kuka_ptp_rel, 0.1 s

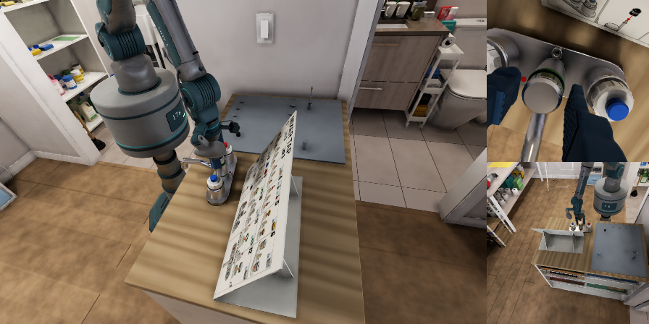R joints 34 40 113 0 27 140, 443 -284 98, 0 0 -100, 10 -100 0, 48. Torso joints 305. Base. Camera 694 -760 615, -23 68 -70, 97 25 -8

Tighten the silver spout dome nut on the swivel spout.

PTP_REL {A1 -0.23, A2 -0.05, A3 -0.01, A4 -0.40, A5 -0.11, A6 -3.36}
